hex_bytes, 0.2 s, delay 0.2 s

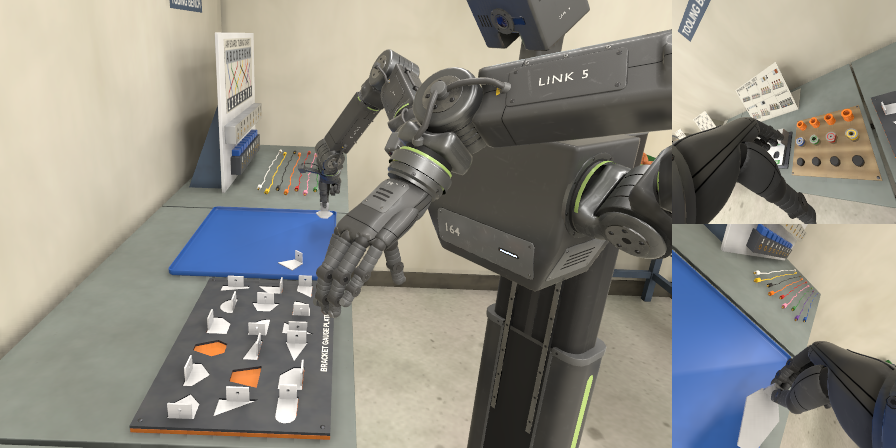R -17 485 1467, 0 100 0, 2 0 100, 0, tips 12 32 104, 20 43 105, 6 43 105, -9 36 47, -18 35 43. L 37 247 473, 0 100 0, 82 0 57, 81, tips 13 10 103, 18 -89 104, 3 -90 105, -11 -90 102, -24 -88 86. Base. Camera 571, 1 35 94, 100 -4 0

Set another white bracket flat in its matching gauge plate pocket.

7FA7FF7FA800800800FFF8008008008008008008008008008008008008008008007F88057FF8057FA8000008008008008008008008008008008008008008008008008AA8DD8ED
